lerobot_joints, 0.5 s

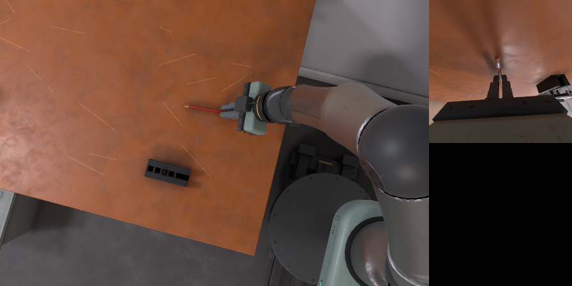R joints 34 34 -9 132 -69 -37 -152, 453 -229 25, 63 9 -77, -10 99 4, 6. Torso joints 451. Camera 428 -53 957, 4 -10 -99, -97 -26 -1
{"j1.pos": 34.1, "j2.pos": 34.1, "j3.pos": -9.4, "j4.pos": 131.9, "j5.pos": -68.8, "j6.pos": -36.9, "j7.pos": -152.1, "grip.pos": 6, "t1.pos": 450.6}

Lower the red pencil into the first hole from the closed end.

{"j1.pos": 34.2, "j2.pos": 27.1, "j3.pos": -1.8, "j4.pos": 130.5, "j5.pos": -87.5, "j6.pos": -34.1, "j7.pos": -92.9, "grip.pos": 0, "t1.pos": 450.6}
